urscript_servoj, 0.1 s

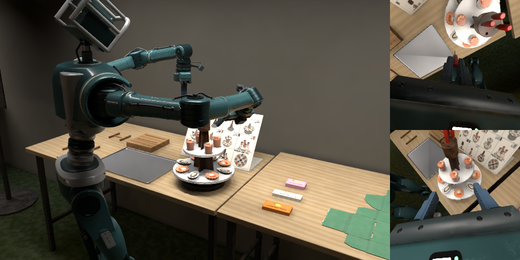R joints 92 55 -94 82 -41 69 106, 521 -199 1110, 0 76 -65, 100 0 0, 75. L joints 99 28 -83 94 99 -102 54, 461 98 1154, 0 0 -100, -23 -97 0, 11. Torso joints 477. Base. Camera -198 -1381 1543, 41 85 -32, 90 -44 0
servoj([1.6005, 0.9655, -1.6399, 1.4231, -0.7213, 1.1990, 1.8499]) # right
rq_move(81) # right
servoj([1.7318, 0.4948, -1.4403, 1.6342, 1.7310, -1.7721, 0.9347]) # left
rq_move(230) # left
set_torso([0.477])
set_base([0.000, 0.000, 0.0000])

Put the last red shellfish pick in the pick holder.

servoj([1.5981, 0.9657, -1.6393, 1.4227, -0.7211, 1.1985, 1.8484]) # right
servoj([1.7253, 0.3720, -1.4425, 1.5068, 1.7091, -1.7612, 0.9204]) # left
rq_move(234) # left
set_base([0.000, 0.000, -0.0006])
